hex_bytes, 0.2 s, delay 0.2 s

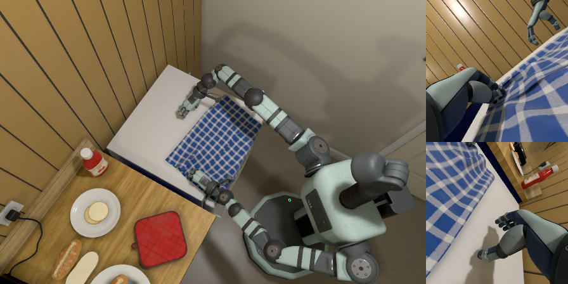R -49 1374 736, -12 99 7, -74 -4 -67, 68, tips 13 -1 104, 17 79 105, 3 80 105, -11 80 102. L -25 1402 445, -46 72 51, 66 67 -34, 0, tips 10 -41 103, 16 -39 104, 2 -40 106, -10 -36 101. Camera 1417, 4 92 39, 100 -5 0

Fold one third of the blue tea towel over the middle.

8D76ED7DB81E8368FF3DF80085180D7FF7D98008007E48008017DC800800800800800800800FFF800800800800800800800800800800800800
